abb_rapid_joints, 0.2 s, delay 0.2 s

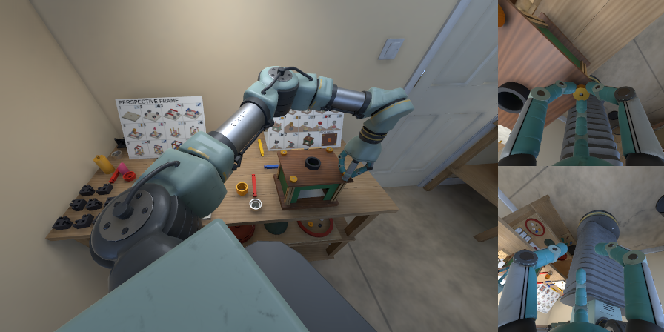R joints 4 124 -8 108 -68 89 -19, 336 -428 322, 0 29 -96, -100 0 0, 49, tips 0 -33 147, 28 16 147, -28 16 146. L joints 101 23 -105 75 -108 99 -29, 587 139 180, 0 0 -100, 65 -76 0, 19, tips 0 18 146, 14 -9 146, -17 -9 146. Torso joints 330. Base. Head 50 45. Camera 78 60 607, 45 54 -71, 77 -64 0
T_ROB_R: MoveAbsJ [4.0,123.6,-7.8,108.1,-67.6,89.0,-19.1], vmax, fine, tool0;
T_ROB_R: g_MoveTo 49.3;
T_ROB_R: Set_thumb [0.0,-32.6,146.8];
T_ROB_R: Set_index [28.3,16.4,146.6];
T_ROB_R: Set_middle [-28.3,16.2,146.3];
T_ROB_L: MoveAbsJ [100.7,23.0,-105.2,75.2,-108.0,98.7,-29.3], vmax, fine, tool0;
T_ROB_L: g_MoveTo 19.5;
T_ROB_L: Set_thumb [0.0,17.7,145.7];
T_ROB_L: Set_index [14.2,-8.9,145.7];
T_ROB_L: Set_middle [-16.7,-8.7,145.6];
Set_torso [329.5];
Set_base [0.0,0.0,0.0];
Set_head [49.9,44.9];

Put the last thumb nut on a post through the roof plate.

T_ROB_R: MoveAbsJ [3.9,123.6,-7.7,108.2,-67.6,89.0,-19.0], vmax, fine, tool0;
T_ROB_R: g_MoveTo 49.4;
T_ROB_R: Set_thumb [0.0,-32.0,146.8];
T_ROB_R: Set_index [27.9,16.1,146.5];
T_ROB_R: Set_middle [-28.4,16.2,146.3];
T_ROB_L: MoveAbsJ [102.8,22.5,-109.5,75.3,-103.2,95.0,-91.6], vmax, fine, tool0;
T_ROB_L: g_MoveTo 4.4;
T_ROB_L: Set_thumb [-1.0,12.4,143.5];
T_ROB_L: Set_index [3.7,-7.1,141.0];
T_ROB_L: Set_middle [-1.7,-3.6,137.6];
